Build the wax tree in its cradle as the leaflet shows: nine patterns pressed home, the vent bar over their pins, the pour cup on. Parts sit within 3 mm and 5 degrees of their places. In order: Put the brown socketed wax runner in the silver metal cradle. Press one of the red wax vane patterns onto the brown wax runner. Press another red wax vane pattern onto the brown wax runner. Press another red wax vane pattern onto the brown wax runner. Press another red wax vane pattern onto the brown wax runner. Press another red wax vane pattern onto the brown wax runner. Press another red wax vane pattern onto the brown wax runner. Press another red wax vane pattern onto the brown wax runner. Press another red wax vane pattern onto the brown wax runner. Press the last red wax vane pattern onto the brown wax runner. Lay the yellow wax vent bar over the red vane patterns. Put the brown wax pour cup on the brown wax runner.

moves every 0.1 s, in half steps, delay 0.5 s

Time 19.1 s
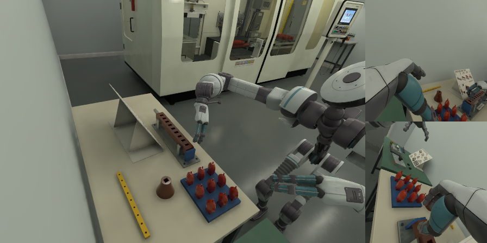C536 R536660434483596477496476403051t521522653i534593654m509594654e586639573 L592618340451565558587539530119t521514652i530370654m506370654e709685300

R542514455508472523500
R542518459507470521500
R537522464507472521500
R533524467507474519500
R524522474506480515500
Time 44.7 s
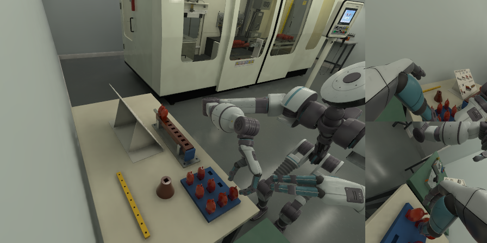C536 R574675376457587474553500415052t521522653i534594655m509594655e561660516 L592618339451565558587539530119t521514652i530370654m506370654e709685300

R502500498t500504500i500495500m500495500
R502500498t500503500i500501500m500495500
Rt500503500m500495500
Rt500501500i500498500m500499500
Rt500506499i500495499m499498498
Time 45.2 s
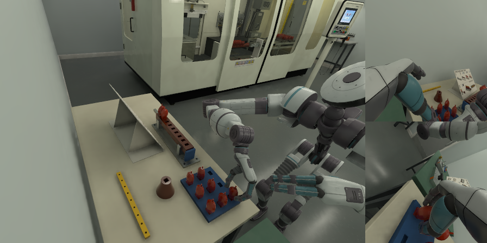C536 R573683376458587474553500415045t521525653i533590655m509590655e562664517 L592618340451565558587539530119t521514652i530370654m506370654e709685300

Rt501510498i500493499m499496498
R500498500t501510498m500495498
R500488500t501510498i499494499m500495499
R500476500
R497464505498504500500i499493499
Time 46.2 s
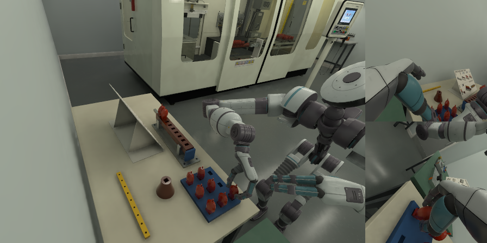C536 R573679376457586474553500415038t522528652i534587654m509586654e561662516 L592618339451565558587539530119t521514652i530370654m506370654e709685300

R435468579500532500500e516466568
R435470579500532500500e519468570
R435474581500532500500
R435478581502534500500
R435478581502534500500
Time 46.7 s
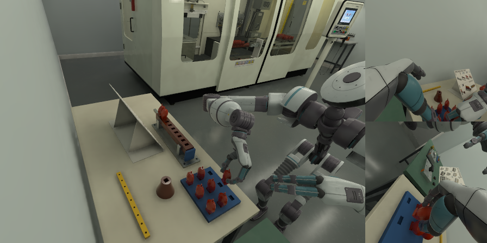C536 R562668390452587484532500405038t522528652i534587655m509586654e563655528 L592618340451565559587539530119t521514652i530370654m506370654e709685300

R435480579500534502500
R433482579500534502500
R433482581500536500500e523476545
R431484581502536500500e523474545
R431484581502536502500
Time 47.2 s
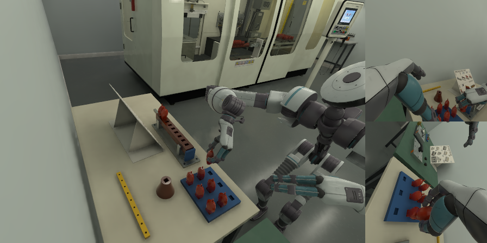C536 R544661412450587499502500400038t522528653i534587655m509586654e568648545 L592618340451565559587539530119t521514652i530370654m506370654e709685300

R433486581500536502500
R433488579500538500500
R431490581502538500500
R429492580502538500500
R430494582500538502500
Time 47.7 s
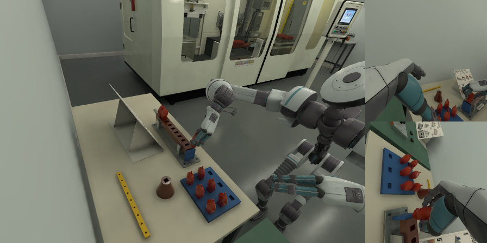C536 R527656434452587515471500404038t522528652i534587655m509586654e575642557 L592618340451565558587539530119t521514652i530370654m506370654e709685300

R431494581500536502500e510488515
R431496581502536502500e508488513
R431496581502536502500
R433498577500534502500
R438500570500530500500
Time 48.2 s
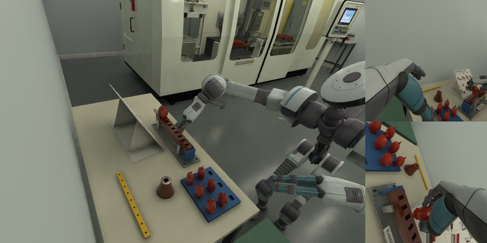C536 R509654456461587530440501420038t522528652i534587655m509586654e579640564 L592618339451565558587539530119t521514652i530370654m506370654e709685300

R452500554500522500500
R467500537502514502500
R485500519502506502500
hold
hold
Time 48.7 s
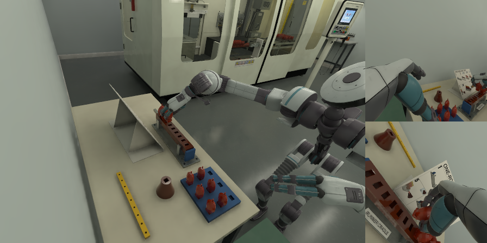C536 R492654477472587541419501442038t522528652i534587655m509586654e581639566 L592618340451565558587539530119t521514652i530370654m506370654e709685300

hold
R509514507
R518526513498498500500
R521534519
R521534515496498499500t500510499
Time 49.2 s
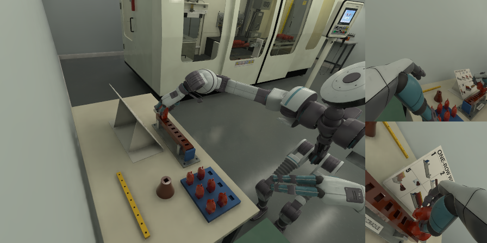C536 R488654483474587543415501447038t522528652i534587655m509586654e581639566 L592618340451565558587539530119t521514652i530370654m506370654e709685300

R513530508
R505524503t500508499i499495499m500497499
R500520500t500507499i499496499
R500520500
R500512500
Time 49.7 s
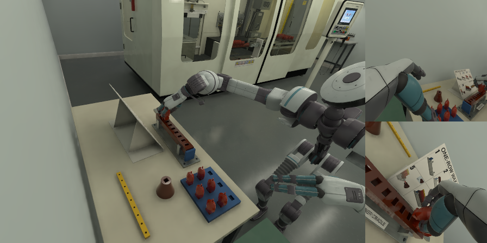C536 R492660486474587541416500446038t521527653i534587655m509586654e586638572 L592618340451565559587539530119t521514652i530370654m506370654e709685300

hold
Rt501508499i499495499
Rt501509499i499494499m500496499
Rt502514497i499492498m500494498
R500506500t503526493i498486496m500488496
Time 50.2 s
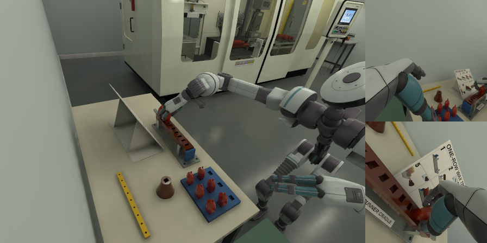C536 R492665486474587541416500446039t520527653i534587654m509586654e587638574 L592618340451565558587539530119t521514652i530370654m506370654e709685300

R500510500t504536489i498481495m500483494
R500514500i498481495
R500518500t505536489i498480495m499482494
R498522500
R498526500t506536489
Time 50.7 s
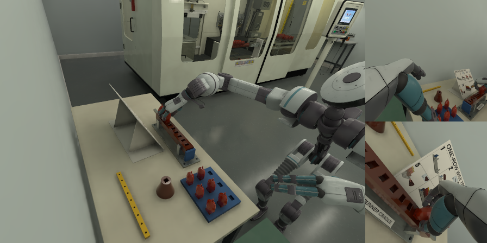C536 R493665486474588541416500446037t520529653i533587654m509586654e587638574 L592618340451565558587539530119t521514652i530370654m506370654e709685300

hold
R498522500
R498514500
R498504500
R498498500
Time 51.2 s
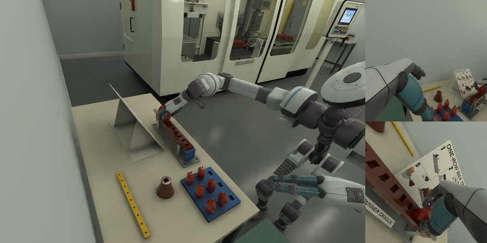C536 R493665486473587540416499446036t518530652i534586654m508586654e588638574 L593618339451565558587539530119t521514652i530370654m506370654e709685300

R500492500
R500492500
R500492500
hold
hold
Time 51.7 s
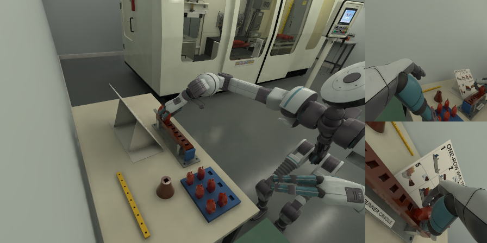C536 R492665486474588541416500446036t519529653i534586654m508585654e587638574 L592618340451565558587539530119t521514652i530370654m506370654e709685300

R502498500t502519496i499490498m500491497
R502502498t499500500i500499500m500499500
R502502498t500499500i500501500m500501500
hold
Rt501500500i500501500m500501500
R502498498i500501500
R507484491t501496500i499505500m500505500
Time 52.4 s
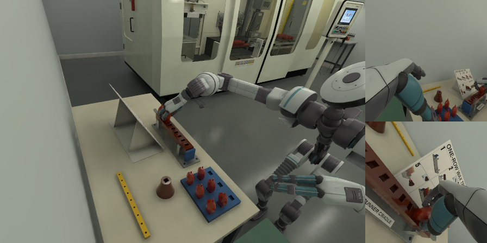C536 R492665486474588541416500446037t520529653i535586655m508586654e587638574 L592618340451565558587539530119t521514652i530370654m506370654e709685300

R510468484t501494499i499507499m501508499e490496489
R513454478t501495500i499505500m501508499e485494484
R515448478500498500500t501498500i500502500m501503500
R516456475500488500500m500499500
R518466475500478500500t500501500i500499500
R523476468500470500500
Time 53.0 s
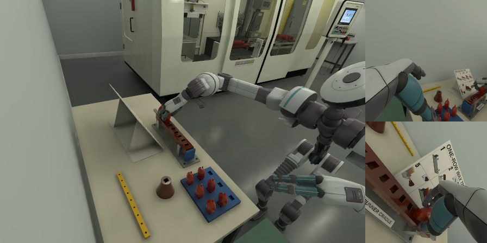C536 R493663485474588541416500446045t521525653i534591655m508591655e586638573 L592618340451565558587539530119t521514652i530370654m506370654e709685300

R528482461500464500500
R533490450500462500500
R536496442500462500500
R539502435500462500500
R542504431500460500500
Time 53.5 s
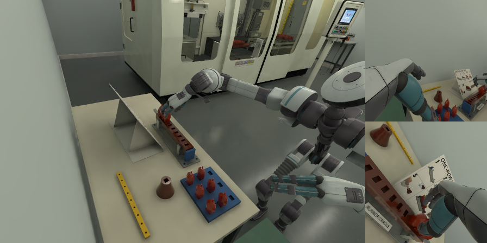C536 R497652478469587538422500437052t521522653i534594655m509594654e585637571 L592618339451565558587539530119t521514652i530370654m506370654e709685300

R546506428500460500500e490502489
R547506426500460500500
R547504424498462500500
R547506422498462498500
R549506422500462498500
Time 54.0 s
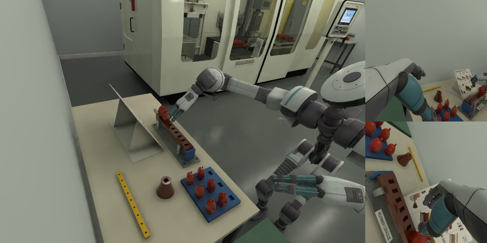C536 R506650463458587526448500415051t521522653i534594655m509594654e584637570 L592618340451565558587539530119t521514652i530370654m506370654e709685300

R547506422500460500500
R547508422500460500500e474512462
R545510424500462498500
R543514427498462498500
R542518429498462500500
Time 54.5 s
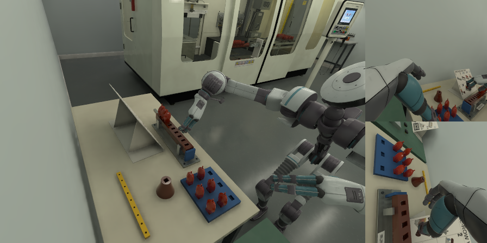C536 R518651443452587510481500402051t521522653i534594655m509594654e579640564 L592618340451565558587539530119t521514652i530370654m506370654e709685300

R542528429500460500500
R542534431500460500500
R539546435500464500500e484528460
R534552442500468500500e486526464
R524546456500474500500
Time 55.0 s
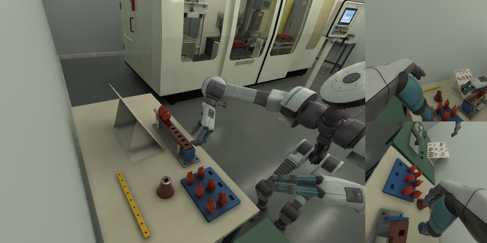C536 R530654422451587492516500401051t521522653i534594655m509594654e572645553 L592618339451565558587539530119t521514652i530370654m506370654e709685300

R518536471500482500500
R508518487500490498500
R503506495
hold
hold
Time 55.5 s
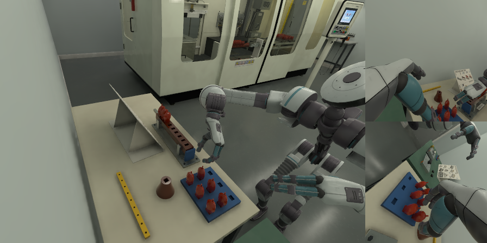C536 R540665405456587477547501412051t521522653i534594655m509594654e568652542 L592618340451565558587539530119t521514652i530370654m506370654e709685300

R496520499
R490542498498500502500
R487556496498498502500
R490556498
R493548497
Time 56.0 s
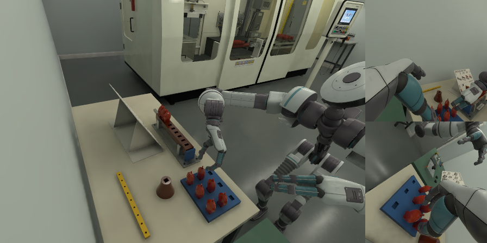C536 R542668402458587474552500415051t521522653i534594655m509594654e567653541 L592618340451565558587539530119t521514652i530370654m506370654e709685300

R495536497t500501500i500498500m500499500
R500520498t500505500i500495500m500496500
R502508498i500495500m500496500
R502500498t500504500i500495500m500496500
Rt500503500i500499500m500496500
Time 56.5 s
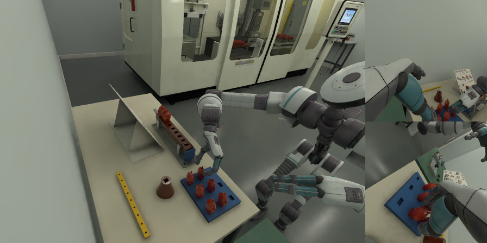C536 R540680401457586473553500415051t521522653i534594655m509594654e569658542 L592618340451565558587539530119t521514652i530370654m506370654e709685300

Rt500499500m500496500
Ri500501500m500496500
Rt500502500i500498500m501500500
Rt500508499i499495499m500499499
R500498500t501513498i499493499m500497499
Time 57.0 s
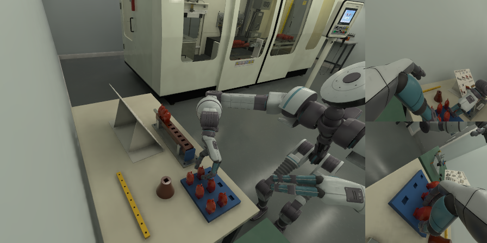C536 R539683400457586473553500415042t521526653i534588655m509589654e569659541 L592618340451565558587539530119t521514652i530370654m506370654e709685300

R500488500m499495499e498488500
R500474500t501511498i499493499m500494499
R500460502500504500500t501511498
R497454507500510500500
R485442522500520500500
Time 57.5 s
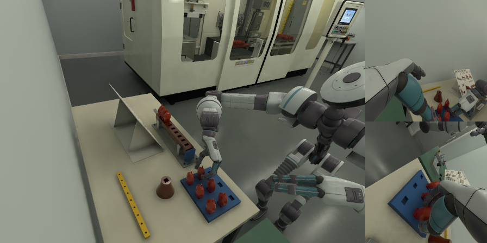C536 R539683400457586473553500415040t521527653i534588655m509588654e569659541 L592618340451565558587539530119t521514652i530370654m506370654e709685300

R476436540500528500500
R466438554500534500500
R461448565500538500500
R458458567500538500500
R456464569500538500500e519470544
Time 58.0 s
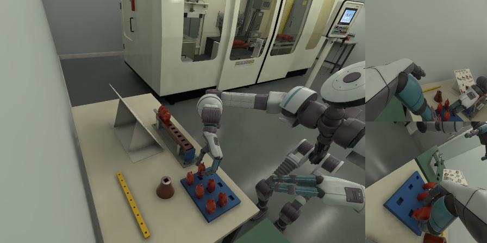C536 R539674401456586475549500413038t522528653i534587655m509587654e568654542 L592618339451565558587539530119t521514652i530370654m506370654e709685300

R454472568500538500500e518472540
R456476567500538500500e520478537
R457480565500538500500e516482528
R457484563500538502500e516484528
R459488561500538502500
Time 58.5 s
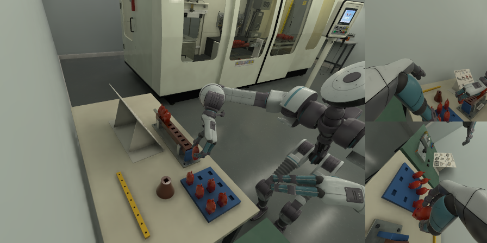C536 R529661417451586491519500402038t522528653i534587655m509587654e572647552 L592618340451565559587539530119t521514652i530370654m506370654e709685300

R459490561500538502500
R460494559502538500500
R460494557502538500500
R462496554500538502500
R464498554500538502500
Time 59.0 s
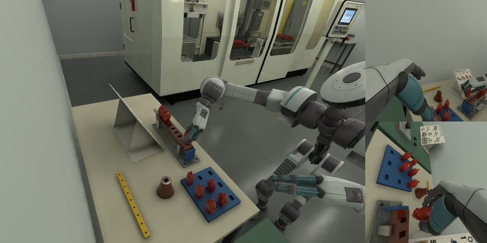C536 R517655436450586508484500401038t522528653i534587655m509587654e577642560 L592618340451565558587539530119t521514652i530370654m506370654e709685300

R464500554502538500500
R463502552502538500500
R461502550502538500500e498496498
R463502550502538502500
R463500552502536502500
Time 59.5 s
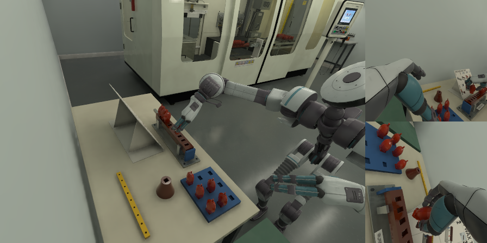C536 R507654452456586524451500413038t522528653i534587655m509587654e579641563 L592618339451565558587539530119t521514652i530370654m506370654e709685300

R467502548500534500500
R473502538500526500500
R482502525502518502500
R492500511
hold
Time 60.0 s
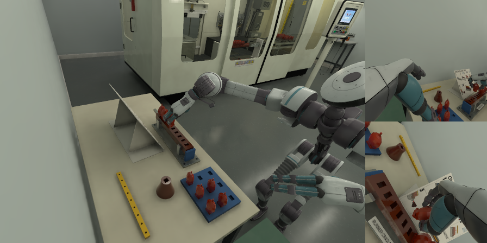C536 R498654466467586538425500434038t522528653i534587655m509587654e578640563 L592618340451565558587539530119t521514652i530370654m506370654e709685300

R500498500500500500500
R500500500
R500502502
R509512507
R517524516498502498500
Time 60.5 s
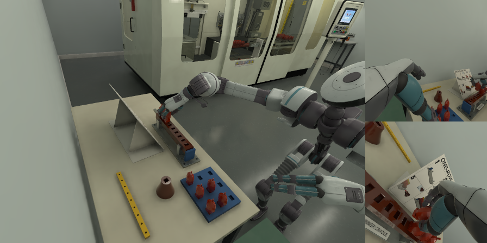C536 R493654474474586544414500448038t522528653i534587655m509587654e577640562 L592618340451565558587539530119t521514652i530370654m506370654e709685300

R521532519495502497500
R519534519493502497500
R510530511
R503526506
R500520498
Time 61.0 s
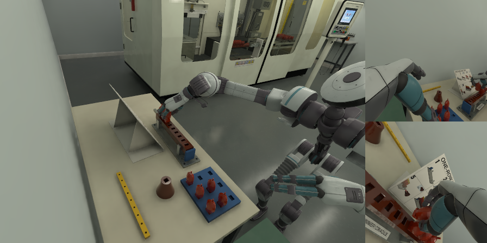C536 R494655475474586543414500448038t522528653i534587655m509587654e579640564 L592618339451565559587539530119t521514652i530370654m506370654e709685300

R500518498
R500512500
hold
hold
hold
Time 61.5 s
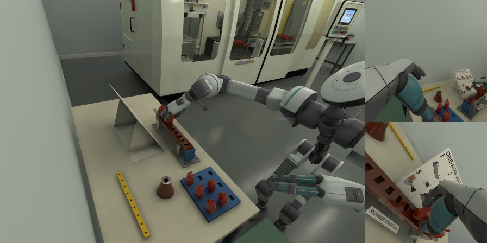C536 R497663478476588541414500450038t521528653i534587655m509587654e583640569 L592618340451565558587539530119t521514652i530370654m506370654e709685300

R500510500t502521495i499489497m499490496
R500514500t504533490i499483495m499484494
R498516502t505537488i498481495m499483494
R498520502t505537488m500483494
R498524500m500482494
R496526501t506536488i498481495
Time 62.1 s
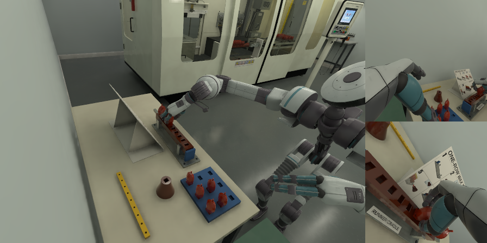C536 R497665478476588541414499450038t521528653i533587655m509586654e583640569 L592618339451565558587539530119t521514652i530370654m506370654e709685300

R496526501
R496524503
R496516503
R496506501
R496498501
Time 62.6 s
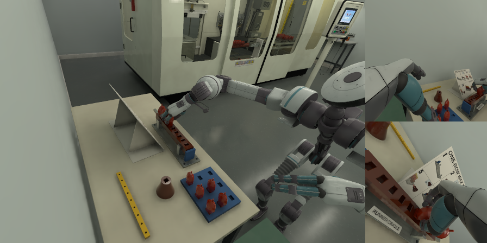C536 R497665478475588541414498450036t519530653i534586654m508586654e584641569 L593618340451565558587539530119t521514652i530370654m506370654e709685300

R498492500
R498490500
Rt504537488m499483494
hold
hold
R500498500t501519495i498490497m500491497
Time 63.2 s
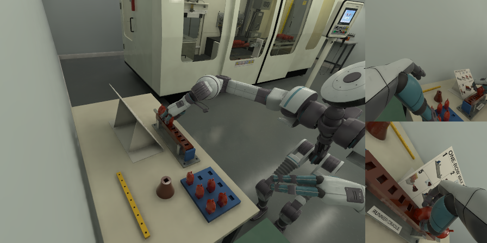C536 R497665478476588541414500450036t521529653i535586654m509586654e583641569 L592618340451565558587539530119t521514652i530370654m506370654e709685300

R500502500t500499500i500499500m501500500
Ri500501500
Rt500500499m500501500
Rt500501500i500501500m500501500
R502498498t499500500i500501500m500502500
R507484491t500496500i500505500m500506500e495492497
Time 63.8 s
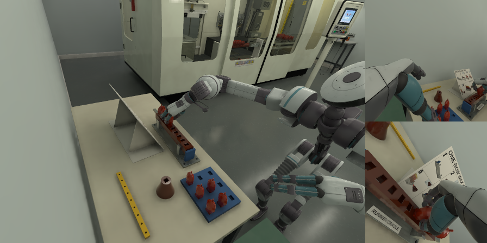C536 R497665478476588541414500449037t521528653i535586655m509586654e583641569 L592618340451565558587539530119t521514652i530370654m506370654e709685300

R512466484t500494500i499507500m500509500
R515452478t500495500i498505500m500506500
R516450473500498500500t500498500m500501500
R518454471500488500500t500501500i499500500
R521460468500476500500
R528468459502466500500
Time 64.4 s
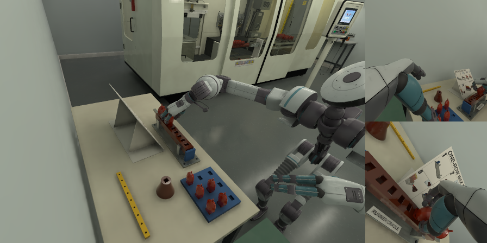C536 R498663477476588541414499450046t521524653i536591655m509591654e582639568 L592618340451565558587539530119t521514652i530370654m506370654e709685300

R535476450502462500500
R539486439500460500500
R542496433498462500500
R548502428500460500500e492502489
R549506424500460500500e490502485
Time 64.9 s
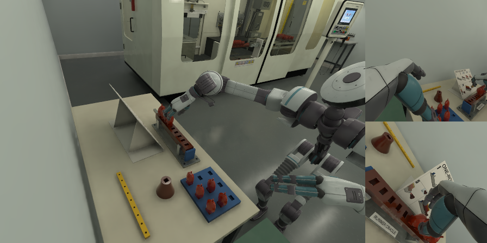C536 R502651469471588538420499440051t521522653i534594655m509594654e579639565 L592618340451565558587539530119t521514652i530370654m506370654e709685300

R550506419500460500500
R552510415500460500500
R552510415500460500500
R552510415500462500500
R552510415498462498500e475512457
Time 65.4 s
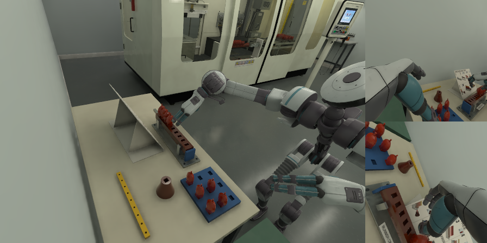C536 R513648452459587526447500415051t521522653i534594655m509594654e577639562 L592618340451565558587539530119t521514652i530370654m506370654e709685300

R552510415498460498500
R550510417500460500500
R548510420500460500500
R548516420500460500500
R545520422500460500500
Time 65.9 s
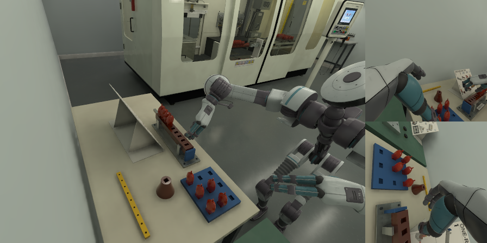C536 R526650429452587510479500402051t521522653i534594655m509594654e571643552 L592618340451565558587539530119t521514652i530370654m506370654e709685300

R543528425500460500500e484522450
R544538429500462500500e487522453
R542548433500464500500e489528455
R537554438500466500500e491536455
R525546452498472500500e495528468
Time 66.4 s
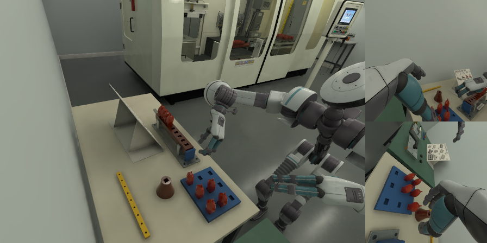C536 R539653407451587493515500401051t521522653i534594655m509594654e565648538 L592618340451565558587539530119t521514652i530370654m506370654e709685300

R518536469500480498500
R510518486
hold
R500500500
hold
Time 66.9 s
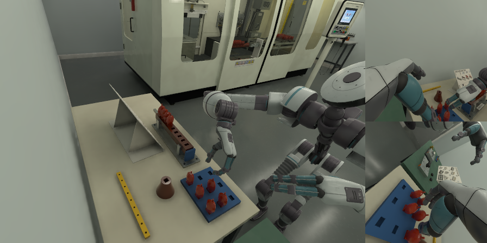C536 R550664388455587477547501412051t521522653i534594655m509594654e562655526 L592618339451565558587539530119t521514652i530370654m506370654e709685300

hold
hold
R496520499498498500500
R491542497
R490556498
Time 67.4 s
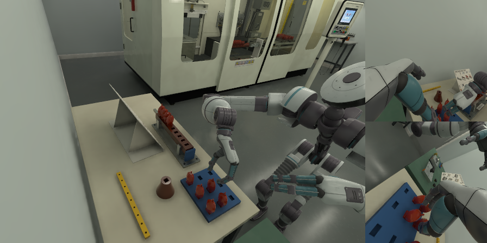C536 R552668385458587475552500415051t521522653i534594655m509594654e562657525 L592618340451565558587539530119t521514652i530370654m506370654e709685300

R489556496500498502500
R493550495
R497538496t500501500i500498500m500499500
R500520498t500504500i500494500m500495500
hold
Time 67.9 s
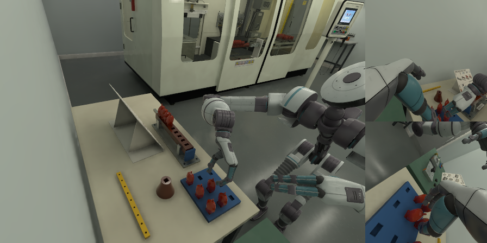C536 R551674385458587474553500415051t521522653i534594655m509594654e563660526 L592618340451565558587539530119t521514652i530370654m506370654e709685300

R502500498t500504500i500494500m500495500
Rt500504500i500499500m500495500
Rt500499500m500495500
Rt501500500i500498500m501500500
Rt501505499i500495499m500499499
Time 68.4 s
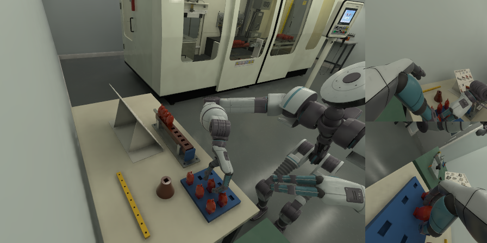C536 R549683384457586473553500415046t521524653i534590655m509591654e564664526 L592618340451565558587539530119t521514652i530370654m506370654e709685300

Rt501510499i499494499m500497499
R500498500t501512498i499493498m500495498
R500488500
R500474500t500508499i500494499m500496499
R500464500500504500500
